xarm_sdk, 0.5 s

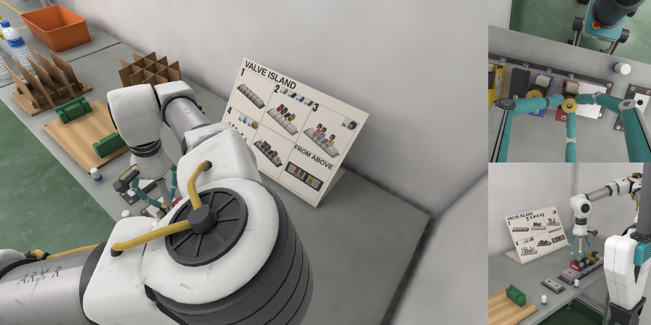R 381 -150 108, 0 0 -100, 29 96 0, 19, tips 0 -16 198, 13 8 199, -13 10 199. Base. Camera 215 -532 696, 51 42 -75, 65 -76 2
arm.set_servo_cartesian([380.7, -149.6, 108.1, 179.8, -0.3, 163.1])
arm.set_gripper_position(92)
arm.move_thumb(0.0, -16.2, 198.5)
arm.move_index(13.3, 7.5, 198.8)
arm.move_middle(-12.7, 9.9, 198.9)
base.move(0.0, 0.0, 0.0)

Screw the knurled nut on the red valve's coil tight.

arm.set_servo_cartesian([380.7, -148.7, 108.4, 179.6, -0.3, 166.2])
arm.set_gripper_position(19)
arm.move_thumb(0.0, -4.3, 195.5)
arm.move_index(-3.9, 1.3, 193.0)
arm.move_middle(5.3, -0.5, 191.6)
